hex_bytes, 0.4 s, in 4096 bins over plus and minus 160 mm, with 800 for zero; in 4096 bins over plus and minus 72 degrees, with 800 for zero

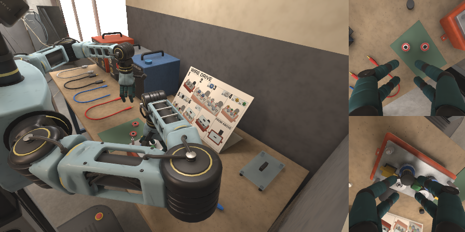R -39 506 492, 2 99 13, -94 -3 33, 36, tips 19 -26 131, 19 27 131, -19 23 130, -19 -23 130. L -197 454 767, 0 100 0, 1 0 -100, 28, tips 19 22 131, 19 -22 131, -19 -21 131, -19 22 131. Base. Camera 1456, 3 58 81, 100 -6 0

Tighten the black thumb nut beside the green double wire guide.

82B8787F7787811455AC48008008008008008008008008008007F4800800800800800800800BF7800800800800800800800800800800800800800800800
